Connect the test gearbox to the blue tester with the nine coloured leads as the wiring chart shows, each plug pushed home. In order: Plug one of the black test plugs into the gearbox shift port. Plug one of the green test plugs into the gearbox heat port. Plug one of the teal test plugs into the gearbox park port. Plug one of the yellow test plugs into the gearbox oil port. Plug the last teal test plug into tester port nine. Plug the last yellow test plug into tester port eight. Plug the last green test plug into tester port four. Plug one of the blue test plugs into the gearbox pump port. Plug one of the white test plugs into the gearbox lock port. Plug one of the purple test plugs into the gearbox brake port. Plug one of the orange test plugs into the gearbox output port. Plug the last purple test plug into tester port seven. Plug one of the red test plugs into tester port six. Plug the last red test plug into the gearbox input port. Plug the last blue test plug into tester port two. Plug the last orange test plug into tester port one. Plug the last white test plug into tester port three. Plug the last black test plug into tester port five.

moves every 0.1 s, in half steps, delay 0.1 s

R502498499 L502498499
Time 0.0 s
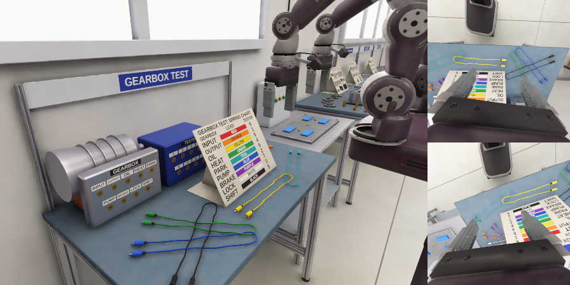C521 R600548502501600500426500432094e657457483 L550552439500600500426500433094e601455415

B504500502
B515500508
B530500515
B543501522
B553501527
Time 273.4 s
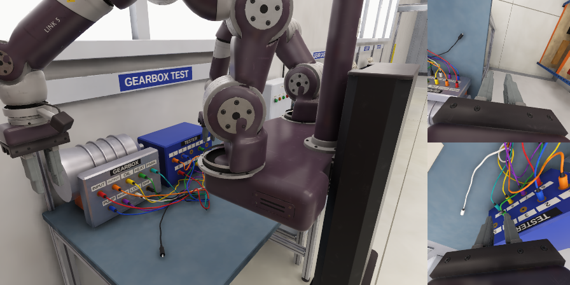C521 R501602519490596526406499465025e527483483 L421568363500600500438500421025e482476365

R572520566512536503500
R568536561511536501500
R564552556511538501500
R561562551510538500500
R557570547510536500500e514578522 Le500498500
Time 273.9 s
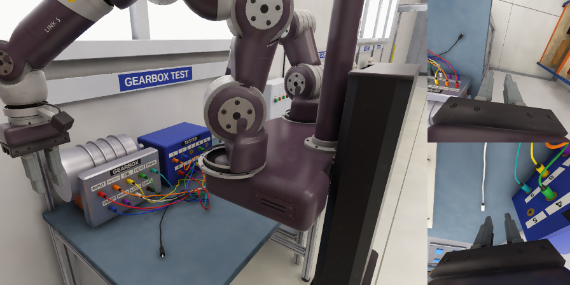C521 R518613535499593537400500497028e536497487 L421568363500600500438500421025e482476365

R555574544510536500500
R552576540512536499500
R547570534509534498500
R530546519507522499500
R513516507
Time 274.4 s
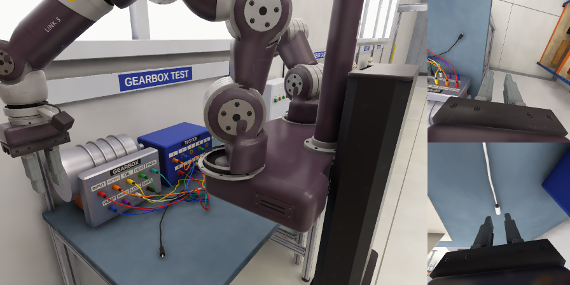C521 R529630544511591541403500524028e538514492 L421568363500600500438500421025e482476365

hold
R503498498
hold
hold
hold
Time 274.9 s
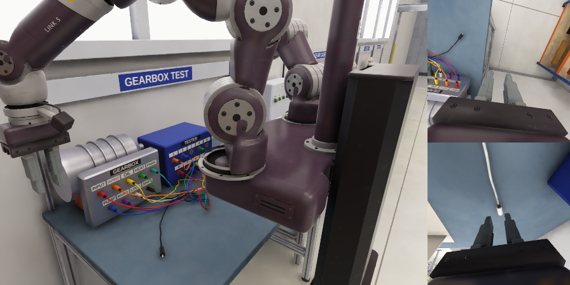C521 R530631544511590543403500526028e539517492 L422568363500600500438500421025e482476365

R501518512
R503538523
R502544519
R501536507
R502526499
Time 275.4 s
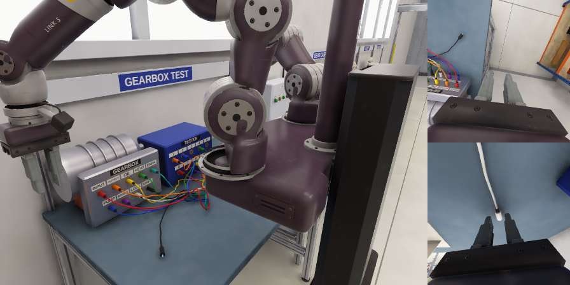C521 R530639548511590542403500526028e538525495 L421568363500600500438500422025e482476365

R502516496
R502506499500500500500
hold
R502500499
R502498499500500500472
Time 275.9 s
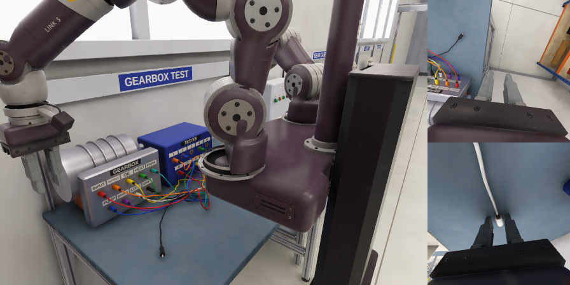C521 R530642548512590542403500526028e538528495 L421568363500600500438500421025e482476365

R502498499
hold
hold
hold
hold
R495454494500498500500
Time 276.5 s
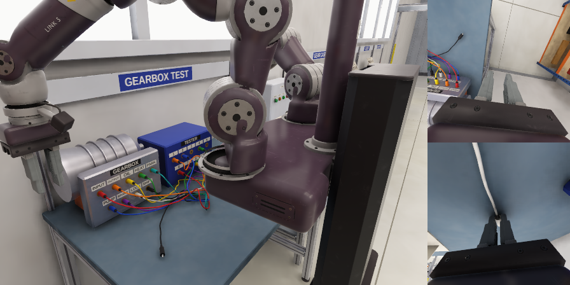C521 R530642548512590542403500526012e538528495 L421568363500600500438500421025e482476365

R490412487500492500500
R476402473500478500500e500404477 Le500502500
R465420459500468500500
R457434452500462500500
R456444451497462500500
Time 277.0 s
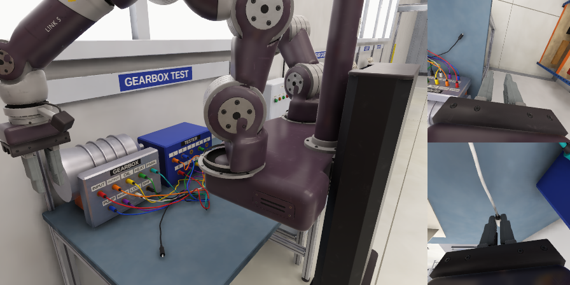C521 R524623542504590544400500509012e539508487 L422568363500600500438500421025e482476365

R455448452497462500500
R456450451500460500500
R455456449500460500500
R456462448498460501500
R456470448498460501500
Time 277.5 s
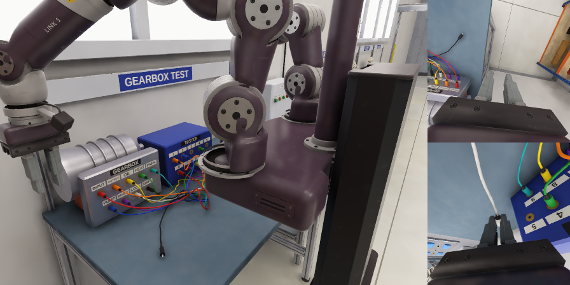C521 R512610529489590543403500474012e540497476 L421568363500600500438500421025e482476365

R454476447500460500500
R452486446500460500500
R452494446498460501500
R452500446498460501500
R454502445501460502500
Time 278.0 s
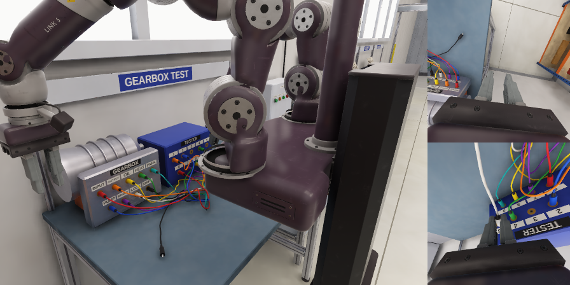C521 R499606516475590536418500442012e540496468 L421568363500600500438500421025e482476365

R455496446501460502500
R459492451500464503500
R474492467500476503500
R489496486
hold
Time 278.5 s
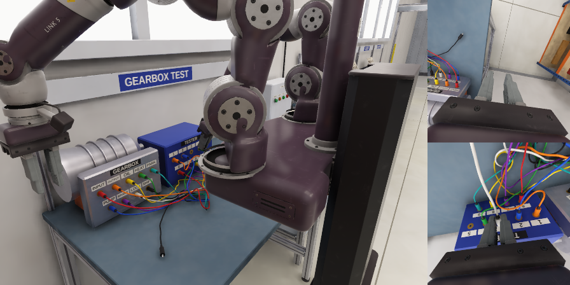C521 R490606505465589529437500422012e541497463 L421568363500600500438500421025e482476365

hold
hold
hold
R497516505
R490532513500498500500
R487540516
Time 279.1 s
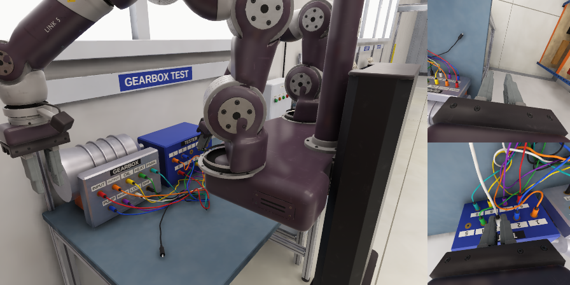C521 R489607505465589528437500422012e540498464 L421568363500600500438500421025e482476365

R485536517
R487524516
R487510513
R489502511
R489498509
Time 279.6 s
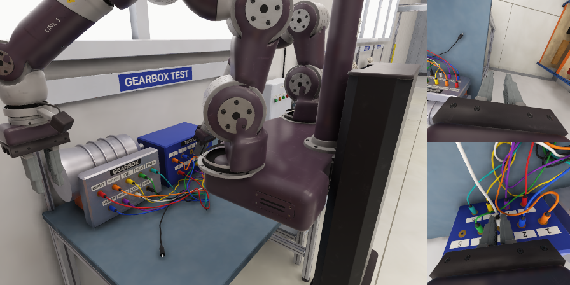C521 R485615509464589528438500421012e535506468 L421568363500600500438500422025e482476365

R491498507
R492498506
R494498505
hold
hold
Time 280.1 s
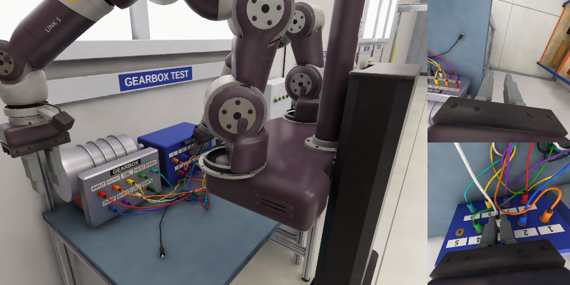C521 R483615511465589528438500422012e533506470 L422568363500600500438500422025e482476365

R491496507499500498500
R487496510498500497500
R486496511
R484498512
R484498515501500502500
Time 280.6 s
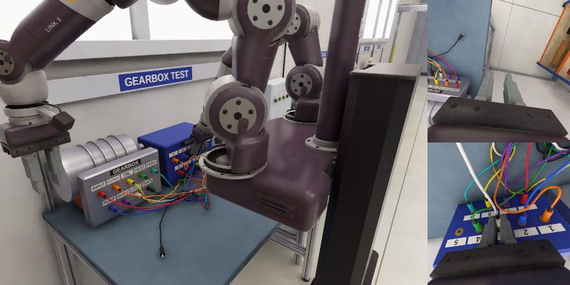C521 R483615511467591526438500422012e530504473 L422567363500600500438500422025e482476365

hold
hold
hold
hold
R497498502
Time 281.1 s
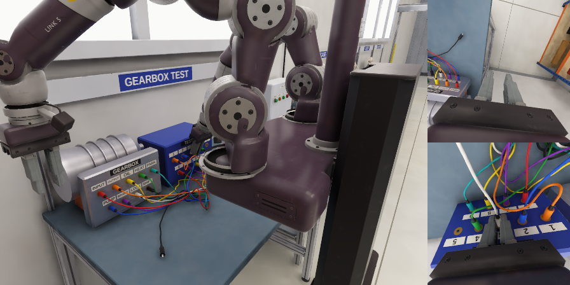C521 R482615512468591526438500422012e529504474 L422567362500600500438500421025e482476365

R503498498
R505498496
R505498496501500502513
hold
hold
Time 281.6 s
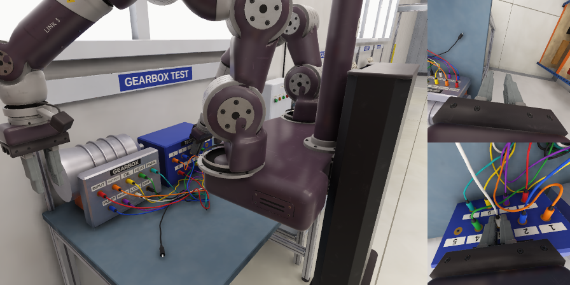C521 R482615511467590527438500422025e531504472 L421568363500600500438500421025e482476365

hold
hold
hold
hold
hold
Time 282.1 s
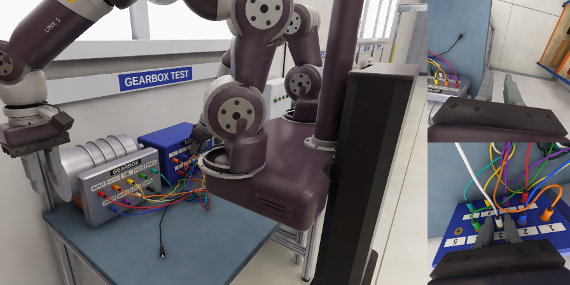C521 R482615511466590527438500422025e531504472 L421568363500600500438500421025e482476365

R516456482500496500500
R528420465500492500500
R519428450500480500500
R500464439499466498500
R489486437499460498500
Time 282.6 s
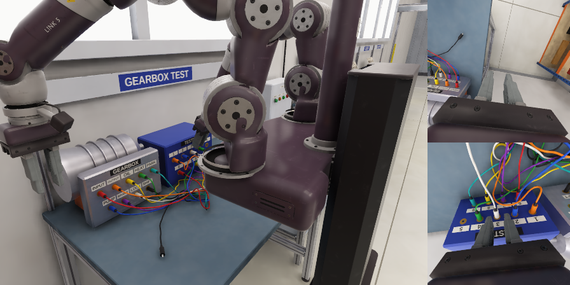C521 R486603505464590525443500418025e536494467 L422568363500600500438500421025e482476365

R485494438497460500500
R486496437498458501500
R488498436500458500500
R488498436500458500500
R488498436498460501500e491496492 Le500502500
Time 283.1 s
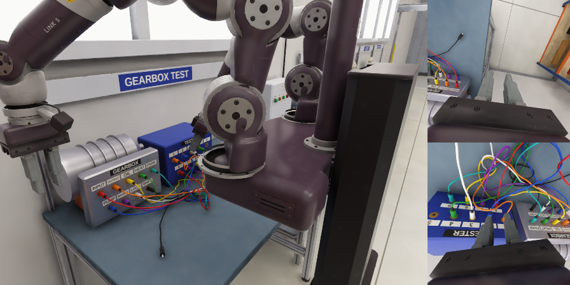C521 R481602487458590509480501402025e539493460 L421568363500600500438500421025e482476365

R486500437498458501500e487496493
R486502437498458501500e482496494 Le500502500
R488504436498460501500
R489504435498460501500
R491506436500460500500
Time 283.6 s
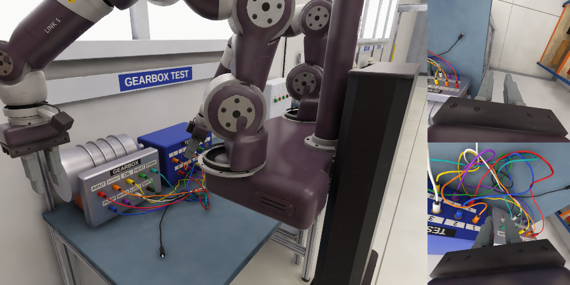C521 R477602471457590494516500401025e535492457 L421568363500600500438500421025e482477365

R491504436500458500500
R491506436498458501500
R492508438498460501500
R492510438498460501500
R493510437500460500500
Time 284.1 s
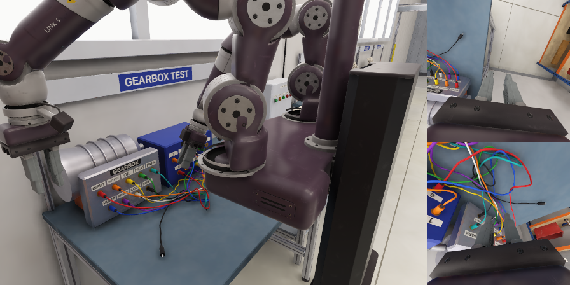C521 R474605455463590479550500413025e530494454 L421568363500600500438500421025e482477365

R493510437500460500500
R493510437498460501500e479516483
R493514437498460501500e481522482 Le499500498
R495514438498460501500e474524480
R495514438498460501500e472520481
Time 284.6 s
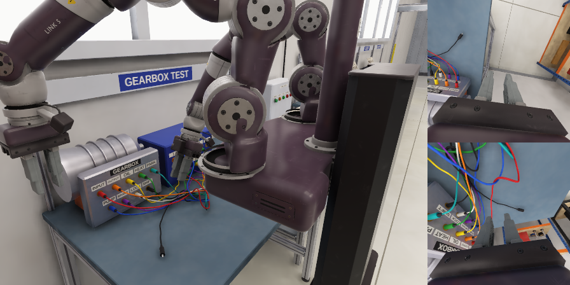C521 R472608438473590467578500437025e524498449 L421568363500600500438500421025e482476365

R496518437498460501500e473526478 Le500502500
R495520438500460500500e473528475 Le500498500
R494522441500460500500
R493524442498460501500
R492528445498460501500
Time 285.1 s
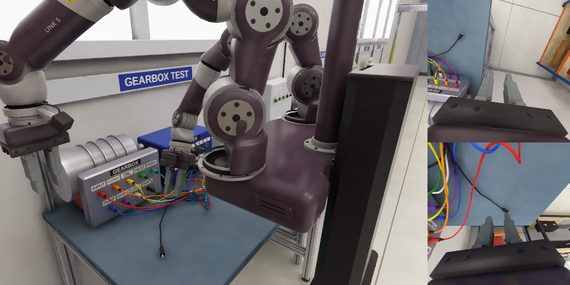C521 R470614422487590459595500469025e516506443 L421568363500600500438500421025e482476365

R490532449498460501500
R489536453498460501500
R488540456498460501500
R485542458498462501500
R485544461498462501500
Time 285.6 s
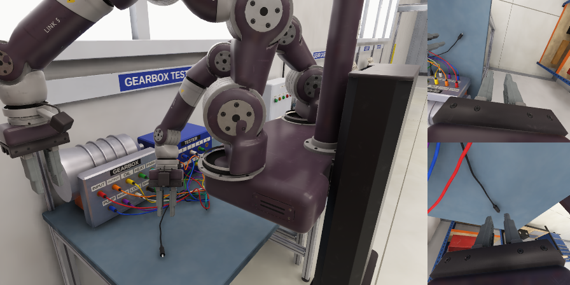C521 R467622410501590456600499502025e508516437 L421568363500600500438500421025e482476365

R486544466500464503500
R491530479501478502500
R497510492501492502500
R500500500
R501498502498500501500
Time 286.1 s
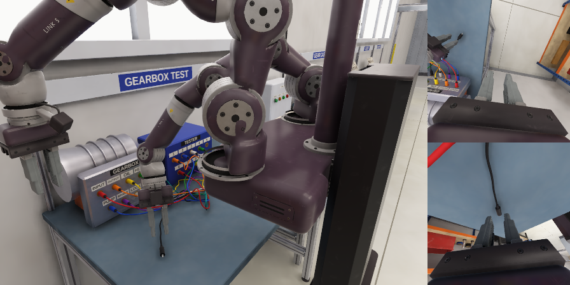C521 R463631403512590458597499526025e503527433 L421568363500600500438500421025e482476365

hold
hold
hold
R507518487
R511536476
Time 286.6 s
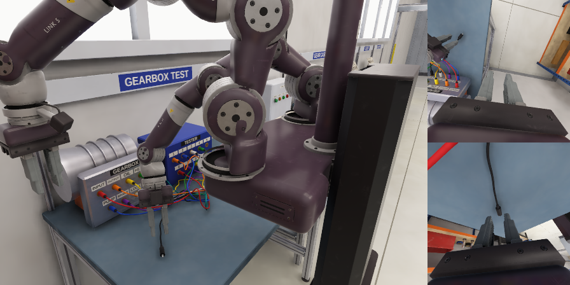C521 R463631403512590458597500526025e502529432 L421568363500600500438500421025e482476365

R510542480501498502500
R502536493
R503528500e504532499 Le499498498
R503516500
R503508500
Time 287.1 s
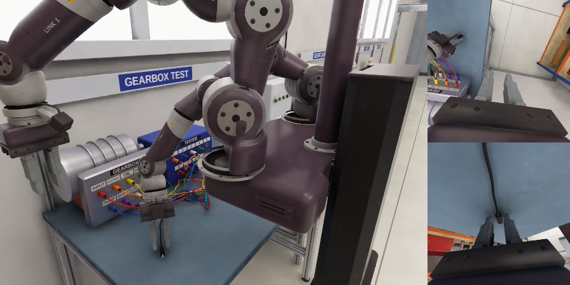C521 R464641400512590458596500527025e503537430 L421568363500600500438500421025e482476365

hold
R503498500
R503496500500502500475
hold
hold
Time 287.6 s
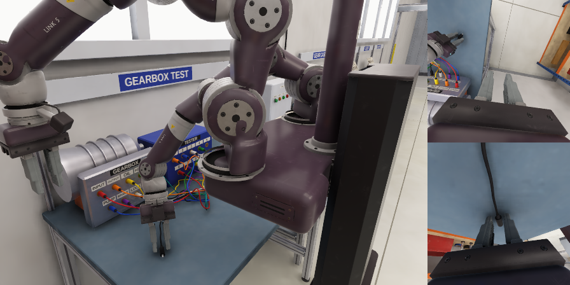C521 R464642400512590458596500526013e503537430 L421568363500600500438500421025e482476365

hold
hold
hold
R510464474498502501500
R519430452498508501500
R521408476500518500500
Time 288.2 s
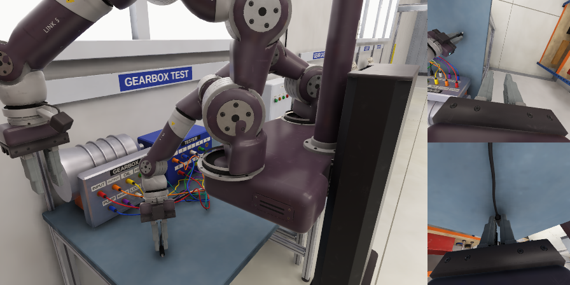C521 R465635395509590457597501524012e504530428 L421568363500600500438500421025e482476365

R524406517500528497500
R522412554499534498500
R521426572499536498500
R519442579500538497500
R516454579500538497500
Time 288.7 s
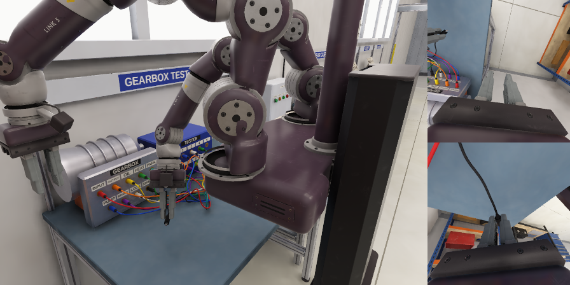C521 R470614407496590456600501494012e514507436 L421568363500600500438500421025e482476365

R516464579502538499500
R516472579502538499500
R513478579502538499500e534476537 Le500498500
R512482580502538499500
R510484581502538499500
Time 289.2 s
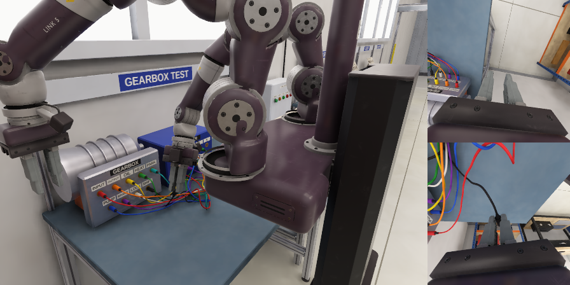C521 R473607427482590460592501460012e523499446 L421568363500600500438500421025e482476365

R509486579502538499500
R507486581502538499500
R505486580502540499500
R502484580502540499500
R503484579500540500500
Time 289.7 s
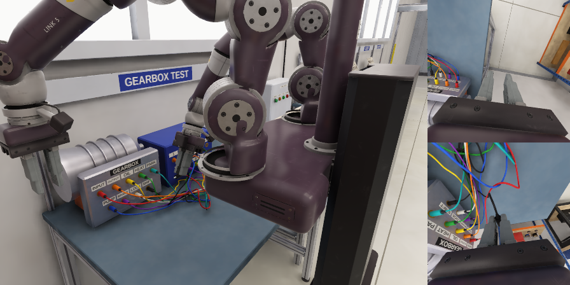C521 R474604448470590468573500431012e528494454 L421568363500600500438500421025e482476365

R505486578500538500500
R505486578502538499500
R507488576502538499500
R508488575502540499500
R512490574502540499500
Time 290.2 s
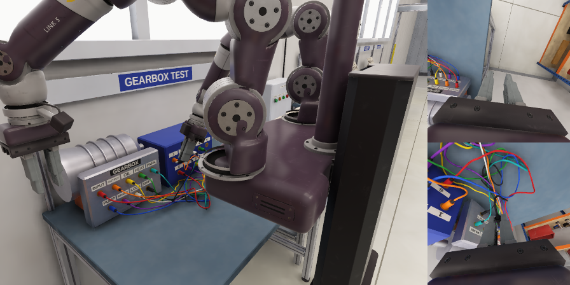C521 R475600467462590480545500411012e532491460 L421568363500600500438500421025e482476365

R516490572502538499500
R519490569500538500500
R522492567500538500500
R525494567503538500500
R528496565502538499500
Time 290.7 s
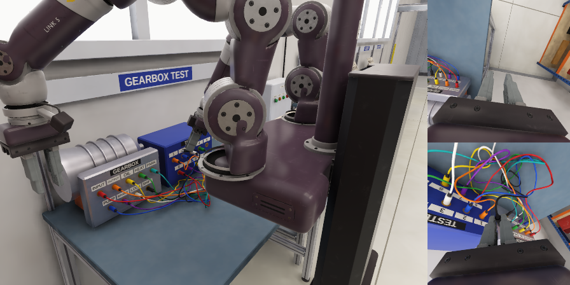C521 R479599484457590492516499401012e535489465 L421568363500600500438500421025e482476365

R531496562502540499500
R533498561502538499500
R538500562500538500500
R542502563500538500500
R543502565502538499500
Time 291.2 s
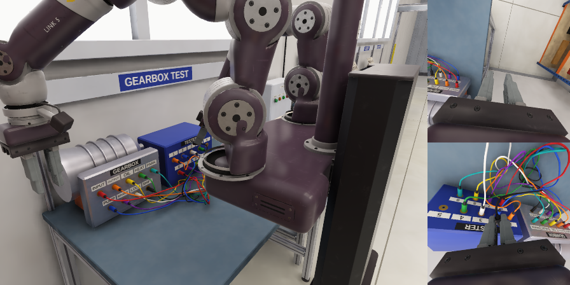C521 R488598500458590507481499402012e539488469 L421568363500600500438500421025e482476365

R546504568502538499500
R550506570502540499500
R552508573502540499500
R554510575502538499500
R553510570500534500500
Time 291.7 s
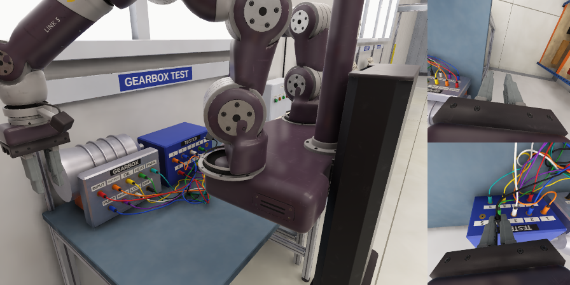C521 R501601520464591523446500416012e543490477 L421568363500600500438500421025e482476365

R536506546500522500500
R516502518
R504498502502502499500
hold
hold
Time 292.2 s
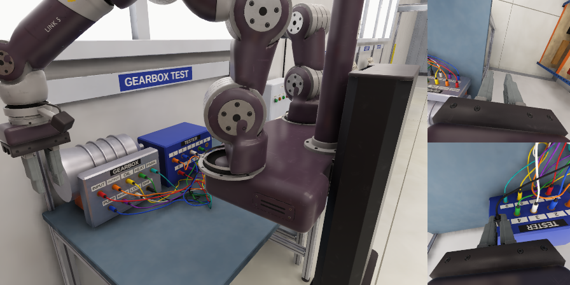C521 R506602526467591526438500422012e545491480 L421568363500600500438500421025e482476365

hold
hold
hold
hold
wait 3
R497522502500502500500
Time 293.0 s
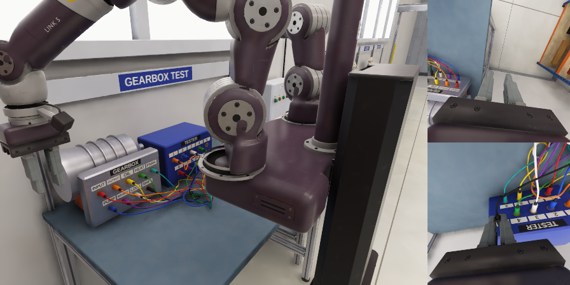C521 R506602526467591526438500422012e545491480 L421568363500600500438500421025e482476365

R492546506
R489556509500502500500
R489552509500504500500
R489536509
R487516510
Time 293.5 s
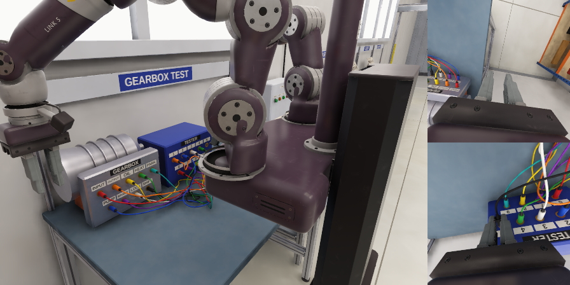C521 R503614528468591526436499423012e541502483 L421568363500600500438500421025e482476365

R487502510502500499500
R491498507
R491498507
R493500508
R495500507
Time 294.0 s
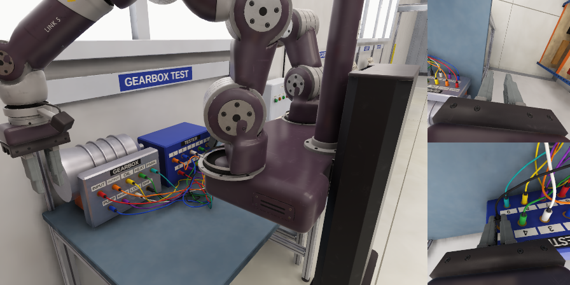C521 R500615530469591527436500423013e539503485 L421568363500600500438500421025e482476365

hold
hold
R493498508500500500500
R490496510499500498500
R487498513
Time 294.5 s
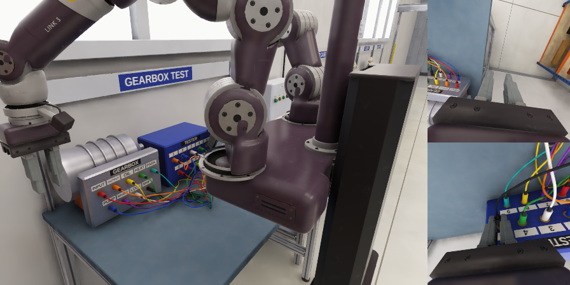C521 R500615531470592526436500423013e536502488 L422568363500600500438500421025e482476365

R486498514
R486496514
R486496514
hold
hold
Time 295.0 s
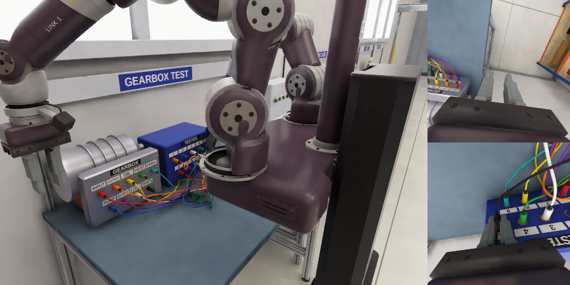C521 R498615532471592525436500423013e535501489 L422567363500600500438500421025e482476365

hold
hold
R498496504
R506496498
hold
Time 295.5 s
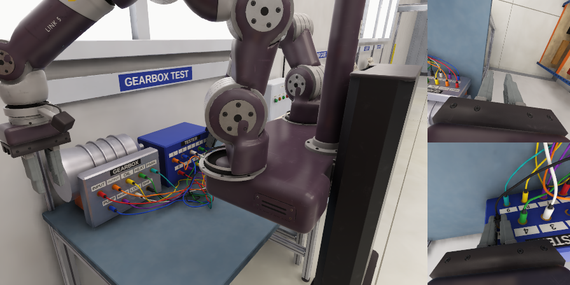C521 R498615532470592525436500423013e536502488 L422568363500600500438500421025e482476365

R506496495501500502513
hold
R505498496
hold
hold
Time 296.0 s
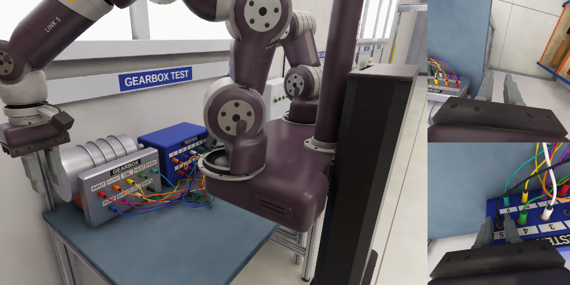C521 R499614531469592526436500423026e537502487 L422568363500600500438500421025e482476365

hold
hold
hold
hold
R513466490
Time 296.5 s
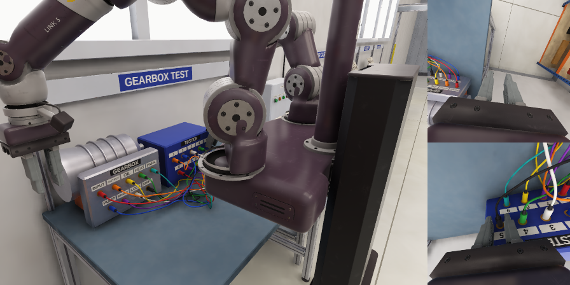C521 R499615531469592526436500423026e537502487 L421568363500600500438500421025e482476365

R521438481
R514434469
R498450456501498502500
R481468444502496503500
R470482439502496506500
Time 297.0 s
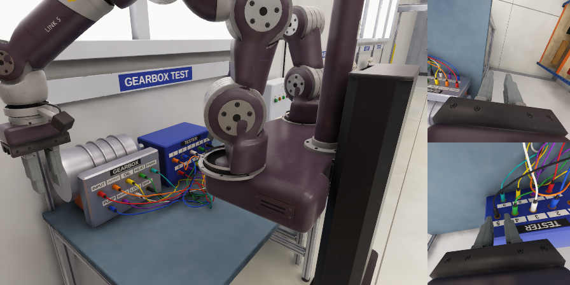C521 R500602524468591527437501423026e541490478 L422568363500600500438500421025e482476365

R478492456
hold
hold
R503498500
R502498499
